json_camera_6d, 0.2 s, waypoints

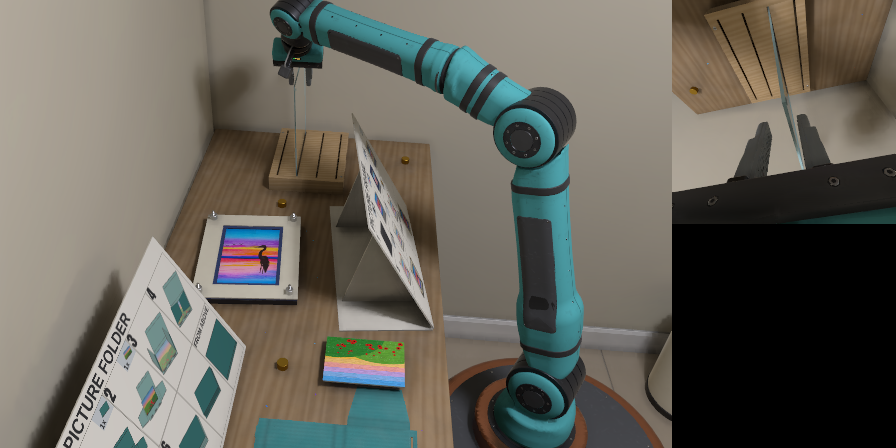R -85 -344 1603, 0 42 91, -100 -6 2, 30. Base. Camera 1001, 4 -79 -61
{"arm": {"position": [-0.085, -0.344, 1.603], "rotation": [-0.062, 0.905, -0.421, -0.998, -0.057, 0.024], "gripper": 0.030}, "base": [0.000, 0.000, 0.000]}

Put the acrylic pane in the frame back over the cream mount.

{"arm": {"position": [-0.086, -0.338, 1.617], "rotation": [-0.061, 0.905, -0.421, -0.998, -0.057, 0.023], "gripper": 0.030}, "base": [0.000, 0.000, 0.000]}
